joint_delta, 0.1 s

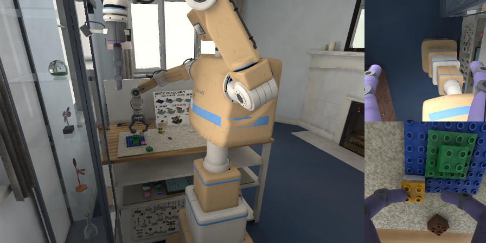R joints 63 61 -90 49 -61 6 75, 343 -602 42, 3 -1 -100, 100 8 3, 44, tips 0 -32 129, 0 29 131. L joints 155 -5 -145 66 -80 78 -137, 397 182 545, 4 0 -100, 0 -100 0, 126, tips 0 75 146, 0 -74 147. Torso joints 581. Base. Camera 368 793 641, -22 -91 -35, -97 24 -1

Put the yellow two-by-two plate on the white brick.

R499506502509499497503503t500498503i500500500 L500500499500500501500500
